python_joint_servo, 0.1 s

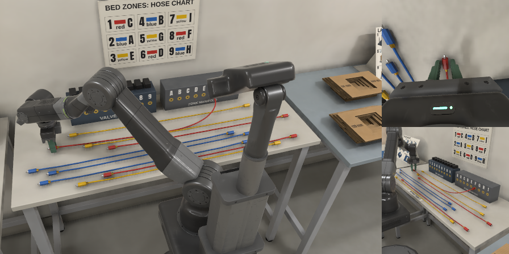R joints -52 55 57 0 68 -34, 503 470 14, 0 0 -100, 100 -6 0, 25. Torso joints 405. Base. Camera -611 331 1006, 71 -28 -65, -33 -94 6
arm.servo_j([-0.915, 0.968, 0.987, 0.003, 1.185, -0.595])
arm.gripper.move(0.025)
torso.move(0.405)
base.move(0.000, 0.000, 0.000)

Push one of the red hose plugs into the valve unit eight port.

arm.servo_j([-0.916, 0.968, 0.984, 0.003, 1.189, -0.594])
arm.gripper.move(0.000)
